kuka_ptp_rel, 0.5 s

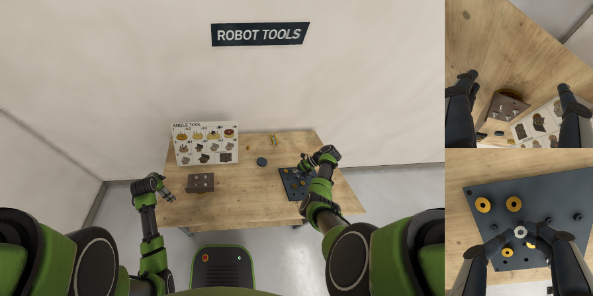R joints 35 31 58 34 -111 60, 547 -473 56, 0 -1 -100, 2 -100 1, 15, tips 0 -16 145, 12 17 147, -12 15 146. L joints 20 -13 119 5 -64 -165, 447 305 98, 13 -22 -97, 86 50 0, 126, tips 0 75 145, 12 -74 147, -12 -74 147. Torso joints 707. Base. Head 0 52. Camera 109 -1 887, 62 0 -79, 0 -100 0

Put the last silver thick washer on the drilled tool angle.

R: PTP_REL {A1 -7.85, A2 -10.32, A3 19.76, A4 5.10, A5 0.76, A6 17.69}
R: GRIP(0.0)
R: SET_middle({middle_x 0.0, middle_y -1.4, middle_z -0.1})
